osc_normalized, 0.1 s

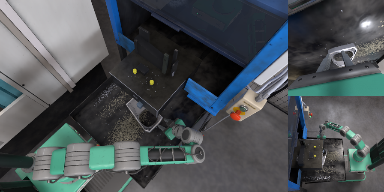R 541 -196 61, 6 61 -79, -99 11 0, 42. Camera 283 -311 1059, 29 29 -91, 66 -75 -3

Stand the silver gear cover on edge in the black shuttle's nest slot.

[0.009, 0.010, 0.000, 0.015, -0.004, -0.012, 0.08]
